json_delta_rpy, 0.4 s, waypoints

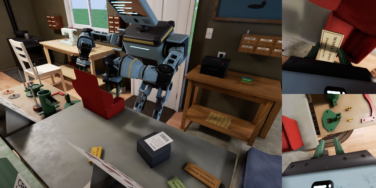R 441 -341 945, 34 0 -94, 0 -100 0, 30. L 491 45 942, -1 0 -100, 18 -98 0, 57. Base. Camera 1112 695 1424, -72 -50 -48, -58 81 2

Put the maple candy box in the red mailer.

{"right": {"position": {"x": 0.0, "y": 0.3, "z": 0.0}, "rotation": {"roll": -0.1, "pitch": 0.0, "yaw": -0.1}}, "left": {"position": {"x": 12.4, "y": -113.9, "z": -22.9}, "rotation": {"roll": -0.1, "pitch": -0.4, "yaw": -8.9}, "grip": 0.48}}
